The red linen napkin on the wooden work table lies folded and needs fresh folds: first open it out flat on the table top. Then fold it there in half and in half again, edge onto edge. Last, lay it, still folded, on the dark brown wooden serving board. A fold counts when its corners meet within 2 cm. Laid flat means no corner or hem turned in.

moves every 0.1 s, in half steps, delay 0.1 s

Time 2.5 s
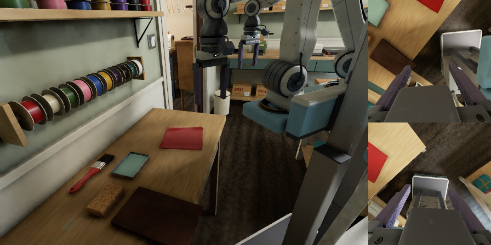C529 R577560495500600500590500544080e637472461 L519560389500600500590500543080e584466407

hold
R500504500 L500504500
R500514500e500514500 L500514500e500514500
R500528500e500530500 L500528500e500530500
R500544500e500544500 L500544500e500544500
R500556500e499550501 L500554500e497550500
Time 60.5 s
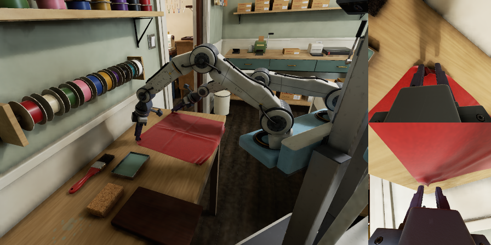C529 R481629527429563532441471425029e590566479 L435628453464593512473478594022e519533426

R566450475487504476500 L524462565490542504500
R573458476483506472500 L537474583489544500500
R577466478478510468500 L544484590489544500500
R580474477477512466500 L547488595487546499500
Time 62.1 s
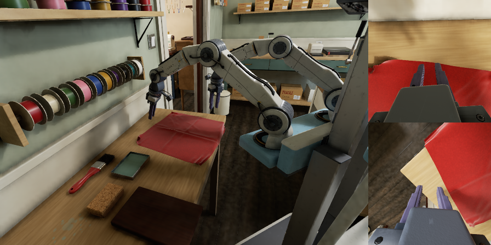C529 R541622510495600503410497457030e605534476 L451620487473595517529491595022e526532440

R530508492
hold
hold
hold
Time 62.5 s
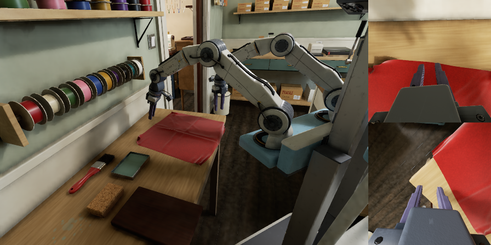C529 R546623508500600500408500460030e607532476 L451620487473595517529491595022e526532440

R491510480 L501508467500494506495
R482520458 L500516434502488513488
R472534434 L500524400503482517500
R468540424 L501526384505478518490
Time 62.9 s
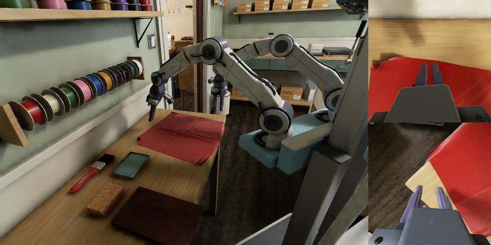C529 R543626502500600500409500460030e605533474 L450623477466593516524492597010e528528435

R471542430 L501530378505476518500
R476540444 L500532383502476518500
R485538466500502500500 L496538410502484513500
R494536483 L489544442502490507500
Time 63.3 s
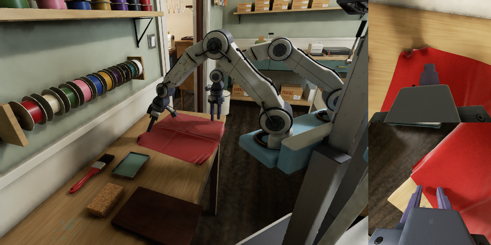C529 R539633492500600500408500460030e600536469 L450629457455588513512491599000e529523428

R499524496 L473538465
R499512499 L459526477
L449512481499500501500
L446506484
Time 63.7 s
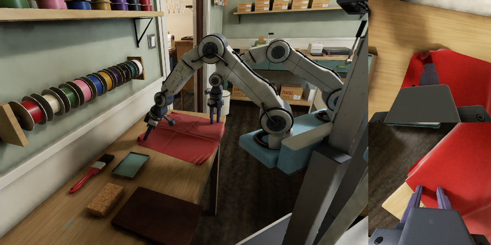C529 R539636491500600500408500460030e600538469 L445634452453588513510491599000e525526427

L445502483
L446500484
L447500482
L447498485
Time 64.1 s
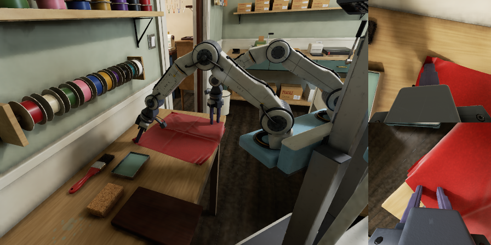C529 R538636491500600500408500460030e599538469 L435634449453587512510492599000e520531425

L453494485
R501502499 L460484487
R503484500 L482462496
R504464507 L506444514500504497500
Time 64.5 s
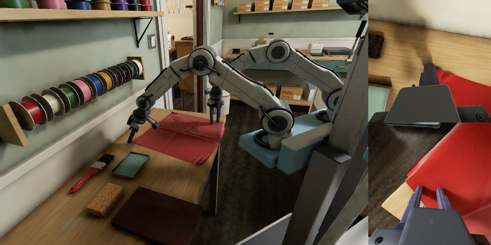C529 R538636491500600500408500460030e600538469 L427633447453587512510492599000e516536424

R517448531 L535446548498508493500
R531448555 L552464581497514489500
R539458569 L563482605496518487500
R536466566 L565488613496520487500
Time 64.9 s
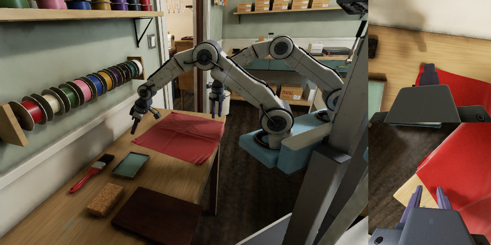C529 R543627499500600500408500460030e604533472 L435624459459590514517492598000e521531428

R528478549 L565490613497522486500
R517488531 L567492615497522486500
R509494514 L567494615496522485500
R503498506 L567496615497520486500
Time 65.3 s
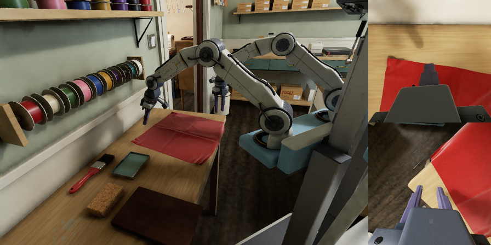C529 R547624505500600500408500460030e607531475 L447623479469594516529493595000e525531437

L568500613500520494500
L570506612506520503500
L571510611509522508500
L571512611509522511500
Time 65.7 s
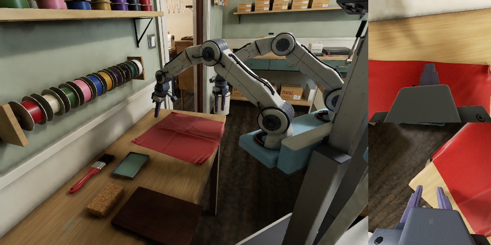C529 R547624506500600500408500460030e607531475 L459624499471593521541492591000e530532445

L571514611510520513500
L572514609510520513500
L568516605511520511500
L562518597509520511500
